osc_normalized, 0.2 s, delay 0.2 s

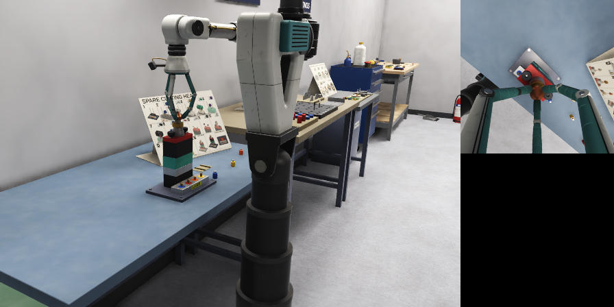R 437 -191 262, 0 0 -100, 23 -97 0, 22, tips 0 -17 198, 14 9 199, -15 9 199. Base. Camera -382 926 548, 46 -84 -29, -87 -49 3

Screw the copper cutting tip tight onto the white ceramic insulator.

[0.001, -0.002, -0.004, 0.002, 0.000, 0.573, 0.71, 0.000, -0.007, 0.003, 0.001, 0.007, 0.001, -0.008, 0.001, 0.001, 0.000, 0.000, 0.000]
